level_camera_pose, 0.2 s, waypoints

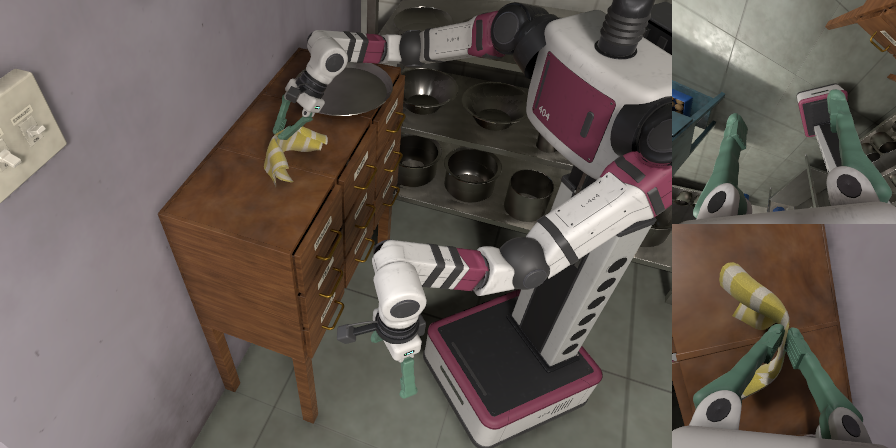R -152 823 1044, -57 78 -27, -66 -24 71, 2. L 75 883 473, 0 100 0, -38 0 92, 100. Camera 1818, -2 74 67, 100 3 0
R462706511443578473434476571002 L519721368500600500462500592100

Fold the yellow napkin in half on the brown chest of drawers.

R462706511443578474434476572000
